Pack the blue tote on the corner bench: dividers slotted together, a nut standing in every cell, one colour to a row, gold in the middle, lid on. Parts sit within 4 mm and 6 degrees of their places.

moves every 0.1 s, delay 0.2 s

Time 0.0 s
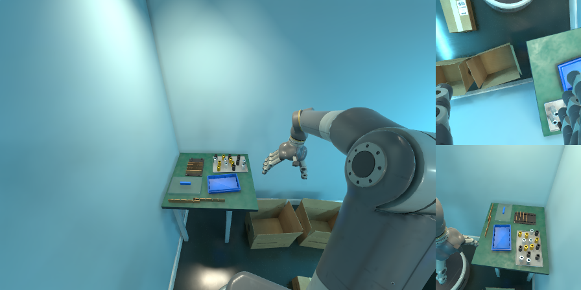C537 R580633372500600501405500532152t500408676i530590678m500590678r470590678e558532282

hold
B500500505
B502500517
B503500534
R498500501 B504500549
B505500559
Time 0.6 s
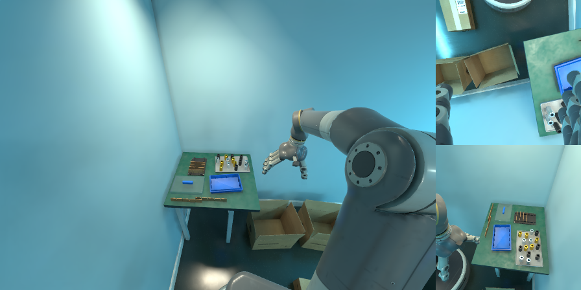C537 R580633372500600501405499532152t500408676i530590678m500590678r470590678e558533281

B506500564
R500500500 B506500566
B506500563
B505500554
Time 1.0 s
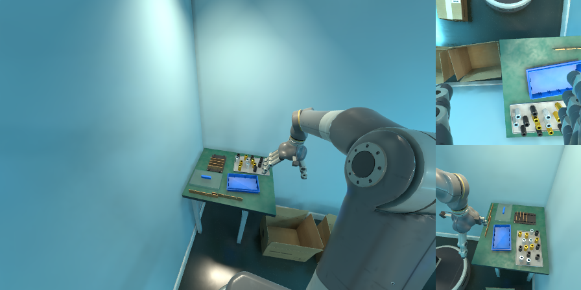C537 R580633372500600501405499532152t500408676i530590678m500590678r470590678e559532281

B503500541
B502500526
R501500499 B503500510
R502500500 B510500501
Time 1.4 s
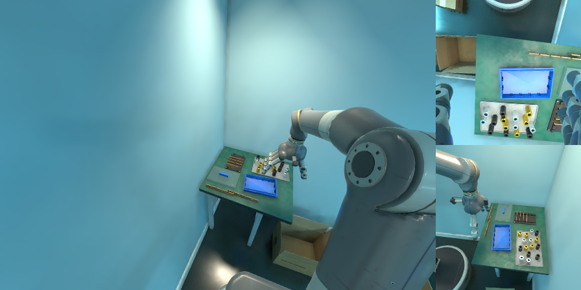C537 R580633372500600501405500532152t500408676i530590678m500590678r470590678e558532281

B524500499
B538500499
B549500499
B554500500
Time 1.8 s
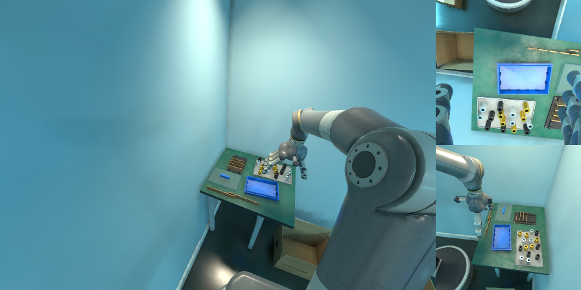C537 R580633373500600501405500532152t500408676i530590678m500590678r470590678e557532280

B553500500
B546500500
B536500500
R500499498 B522500500
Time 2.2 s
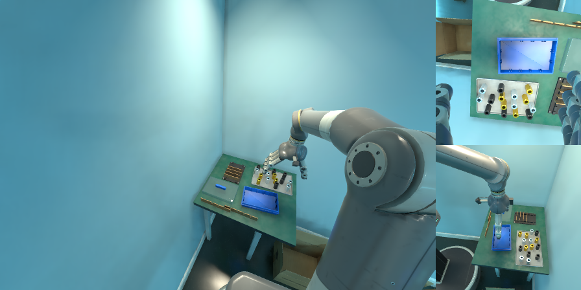C537 R580633372500600501405500532152t500408676i530590678m500590678r470590678e557532279

hold
hold
hold
hold
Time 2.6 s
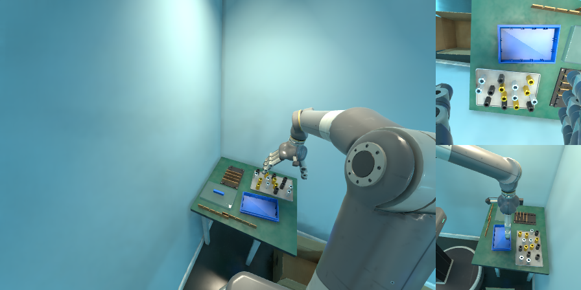C537 R580633372500600500405500532152t500408676i530590678m500590678r470590678e558533282

hold
hold
R495506498500504500500t500502500i500498500m500498500r500498500
R489512498500508500500t500511500i500489500m500489500r500489500
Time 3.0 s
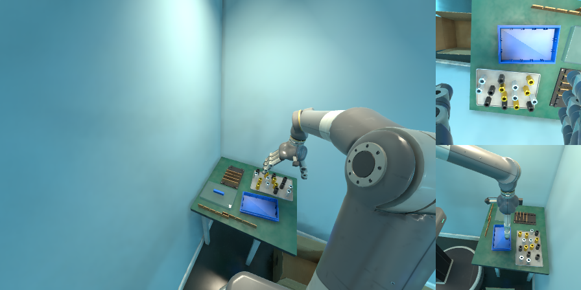C537 R580633372500600501405500532152t500408676i530590678m500590678r470590678e558532282

R481516496500511501500t500512500i500488500m500488500r500488500
R474517495501514501500t500510499i500489499m500489499r500489499
R467518495501517501500t500508499i500490499m500490499r500490499
R461519494501519501500t500507500i500489500m500489500r500489500
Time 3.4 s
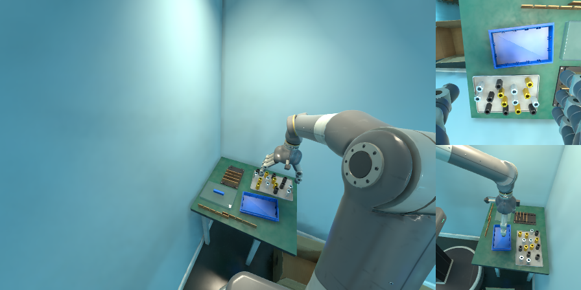C537 R574639371499600501411499545137t500418677i530579679m500579679r470579679e556532282

R457520494501520501500t500506500i500488500m500488500r500488500
R456520493501521501500t500507500i500488500m500488500r500488500
R455520493501522501500t500508499i500488500m500488500r500488500
R454520492501522501500t500508499i500488500m500488500r500488500
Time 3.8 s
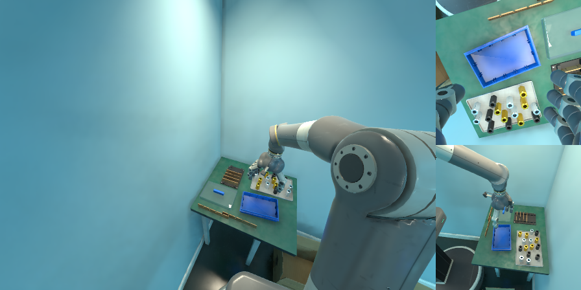C537 R556648368499600502428497569115t500426676i530565678m500565678r470565678e552532281

R455520492501521501500t500509499i500488500m500488500r500488500
R456520493501521501500t500510500i500488500m500488500r500488500
R456521493501522501500t500511500i500488500m500488500r500488500
R456522492502522501500t500511500i500488500m500488500r500488500
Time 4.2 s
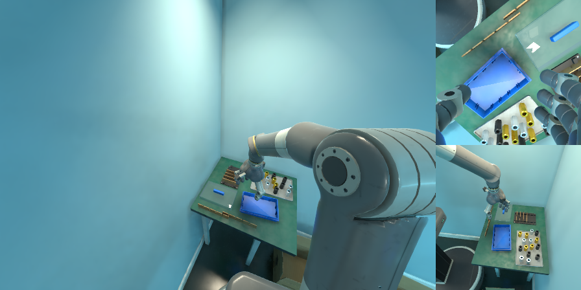C537 R536657365499600504455496589091t500435676i530550678m500550678r470550678e546532282

R457521492502521501500t500511500i500488500m500488500r500488500
R458521493501521501500t500512500i500488500m500488500r500488500
R459523493501521501500t500512500i500488500m500488500r500488500
R461525493502521500500t500512500i500488500m500488500r500488500
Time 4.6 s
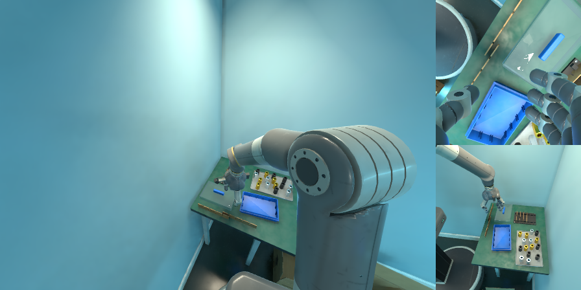C537 R516666362500600506487494599064t500448676i530536678m500536678r470536678e539533286

R465524493502519500500t500512500i500488500m500488500r500488500
R469523494501516501500t500512500i500495500m500495500r500495500
R476522496501514500500t500512500i500495500m500495500r500495500
R481521497501513500500t500512500
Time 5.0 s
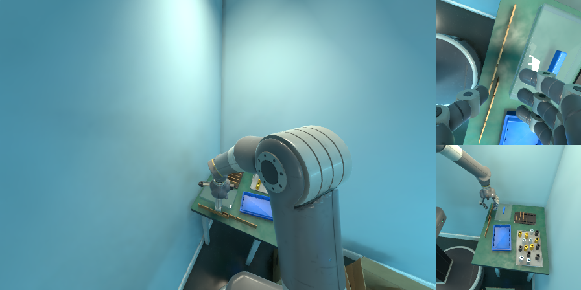C537 R499677359502600507517493598037t500461676i530522678m500522678r470522678e528537291

R486519498501511500500t500512500
R490517498501509500500t500502499i500498499m500498499r500498499
R494514499501506501500t500508497i500494498m500494498r500494498
R497511499501503501500t500502500i500499500m500499500r500499500
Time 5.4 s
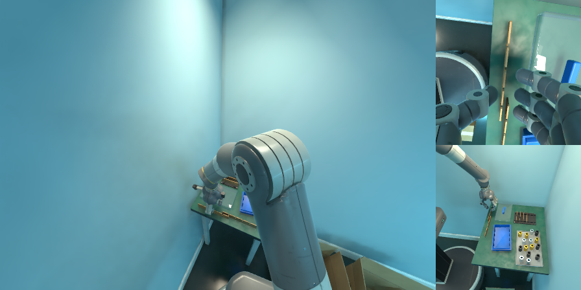C537 R491686358504600507536492593020t500475676i530519678m500519678r470519678e519542295

R499506500t500508498i500497499m500497499r500497499
Rt500514495i500494498m500494498r500494498
Rt500499501i500501501m500501501r500501501
Rt500502500i500499500m500499500r500499500
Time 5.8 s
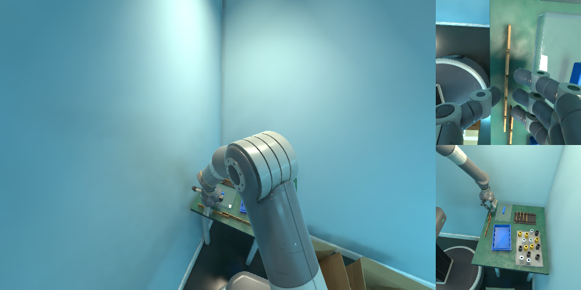C537 R490691358504600508540491591011t500480674i530515677m500515677r470515677e516545297

R501501500t500495504i500505502m500505502r500505502
R501508499t500497502
R502515498
R501516499
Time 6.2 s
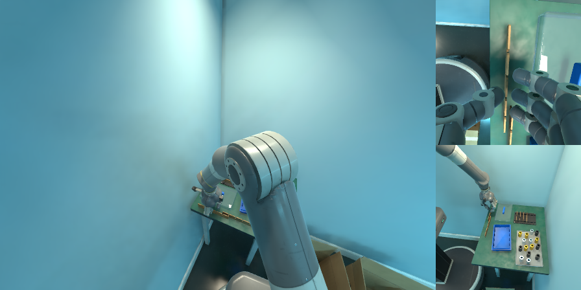C537 R490691358504600508540491591010t500482675i530515678m500515678r470515678e516545297

R501512500
R500506500
hold
hold
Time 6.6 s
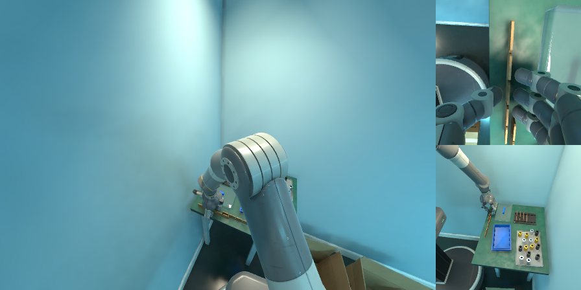C537 R490697357504600508540491591013t500480676i530517678m500517678r470517678e514548301

hold
R501500500t500504500i500495500m500495500r500495500
hold
Rt500504501i500494500m500494500r500494500
Rt500504501i500494500m500494500r500494500
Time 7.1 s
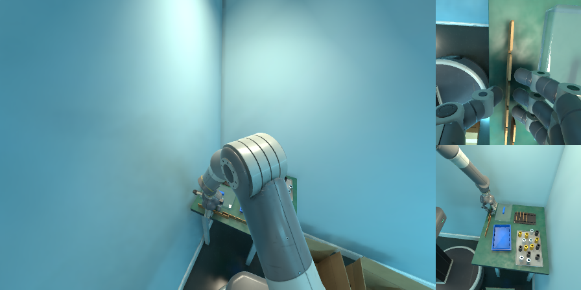C537 R490697357504600508540491591010t500481676i530515678m500515678r470515678e514548301

Rt500505500i500494500m500494500r500494500
Rt500506500
R500494500t500503499i500498499m500498499r500498499
R500485501t500508496i500496498m500496498r500496498
